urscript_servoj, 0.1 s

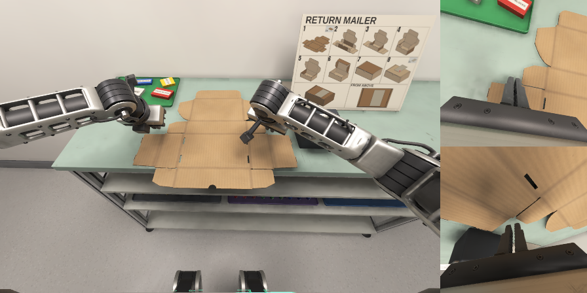R joints 51 27 -61 100 24 -103 -91, 513 -162 41, 44 -29 -85, 58 82 2, 6. L joints 68 50 -83 107 -133 68 61, 521 205 43, 50 -2 -86, -3 -100 0, 3. Torso joints 428. Base. Head 0 52. Camera 116 0 444, 62 0 -78, 0 -100 0
servoj([0.8830, 0.4652, -1.0685, 1.7500, 0.4150, -1.7988, -1.5921]) # right
rq_move(240) # right
servoj([1.1814, 0.8696, -1.4410, 1.8610, -2.3171, 1.1937, 1.0669]) # left
rq_move(248) # left
set_torso([0.428])
set_base([0.000, 0.000, 0.0000])
set_head([-0.0017, 0.9009])

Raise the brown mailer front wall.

servoj([0.7799, 0.6142, -1.1874, 2.0602, 0.1543, -1.7044, -1.4919]) # right
rq_move(181) # right
servoj([1.2115, 0.8892, -1.4104, 1.8558, -2.2295, 1.1953, 1.0040]) # left
rq_move(155) # left
set_base([0.000, 0.000, -0.0006])
set_head([0.0002, 0.9000])
